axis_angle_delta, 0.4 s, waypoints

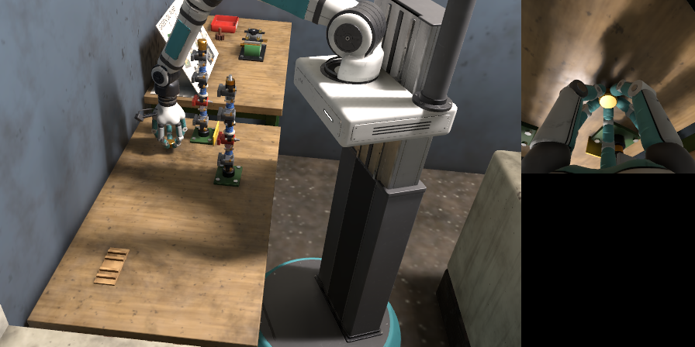R 473 -394 28, 0 0 -100, -65 -76 0, 25, tips 0 -20 147, 19 -6 146, 12 17 146, -12 17 147, -19 -6 147. Base. Camera 618 1004 937, -26 -76 -60, -96 28 6

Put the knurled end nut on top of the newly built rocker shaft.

position: 0.2 2.2 5.6; rotation: 0.00 0.00 1.00 11.4; gripper: 1.0; thumb: 0.0 1.1 -0.6; index: -1.2 0.5 -0.6; middle: -0.8 -1.0 -0.6; ring: 1.0 -1.3 -0.8; little: 1.5 0.4 -0.8
base: 0.0 0.0 0.0
